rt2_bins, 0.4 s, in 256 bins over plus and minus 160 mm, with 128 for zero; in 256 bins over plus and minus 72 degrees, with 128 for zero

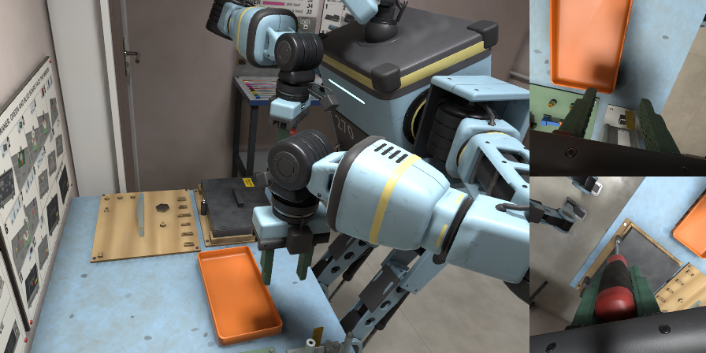R 308 57 1048, 1 -1 -100, 66 75 0, 29. L 392 321 959, 0 0 -100, -100 1 0, 50. Base. Camera 599 758 1399, -30 -82 -48, -95 29 9

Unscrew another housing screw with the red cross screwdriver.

0 127 127 128 128 128 37 255 128 128 128 128 128 128 138 128 128 128
